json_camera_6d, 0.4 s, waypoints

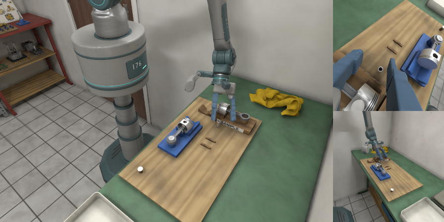R 201 29 881, -12 99 5, -97 -13 20, 59. Camera 675, -4 -76 -65
{"arm": {"position": [0.201, 0.029, 0.881], "rotation": [-0.201, 0.024, -0.979, -0.972, -0.132, 0.197], "gripper": 0.059}}

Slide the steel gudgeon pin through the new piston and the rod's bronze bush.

{"arm": {"position": [0.199, 0.030, 0.879], "rotation": [-0.204, 0.024, -0.979, -0.971, -0.133, 0.199], "gripper": 0.059}}
